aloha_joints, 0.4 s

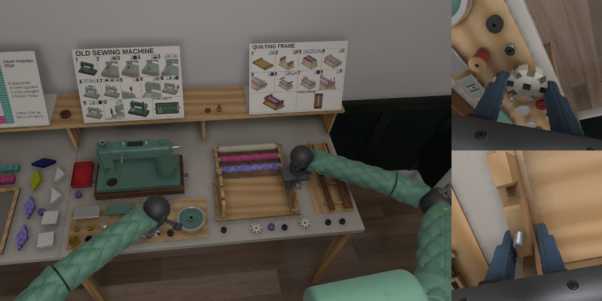R joints 72 39 -80 105 -104 92 -115, 744 -116 83, 0 0 -100, 0 100 0, 24. L joints 84 81 -94 130 -110 85 -78, 576 459 126, 13 17 -98, -79 62 0, 44. Torso joints 631. Base. Camera -58 310 1391, 61 -10 -78, -11 -99 4
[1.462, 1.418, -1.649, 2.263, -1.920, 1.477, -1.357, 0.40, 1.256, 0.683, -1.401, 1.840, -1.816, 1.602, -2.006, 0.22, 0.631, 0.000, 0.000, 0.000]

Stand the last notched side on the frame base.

[1.462, 1.418, -1.649, 2.263, -1.920, 1.477, -1.357, 0.31, 1.259, 0.684, -1.399, 1.844, -1.813, 1.606, -2.004, 0.27, 0.631, 0.000, 0.000, 0.000]
